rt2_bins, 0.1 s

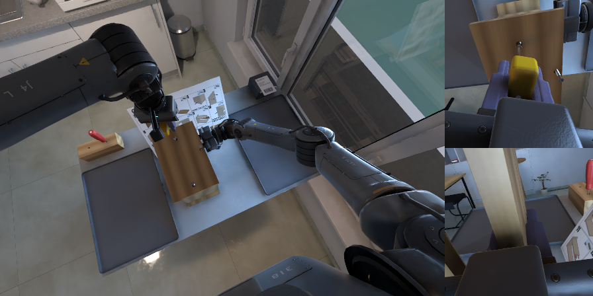R 505 11 221, 0 100 1, 100 0 0, 20. L 505 30 439, 0 -1 -100, -33 -94 1, 26. Base. Camera 209 -21 962, 30 -13 -94, -40 -92 0

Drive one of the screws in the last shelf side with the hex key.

0 128 128 128 128 128 128 255 128 128 127 128 128 128 255 128 128 128
